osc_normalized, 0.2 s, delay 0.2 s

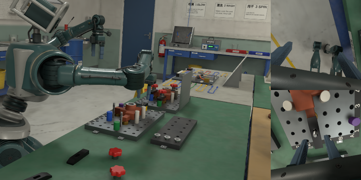R 515 -170 105, 0 0 -100, -57 82 0, 40. L 425 225 263, 0 0 -100, 0 -100 0, 110. Base. Camera -242 -1299 467, 52 82 -24, 85 -52 7

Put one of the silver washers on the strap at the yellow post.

[-0.037, -0.161, 0.044, -0.001, -0.005, 0.111, 0.28, 0.000, 0.000, 0.000, 0.000, 0.000, 0.000, -1.00, 0.000, 0.000, 0.000]
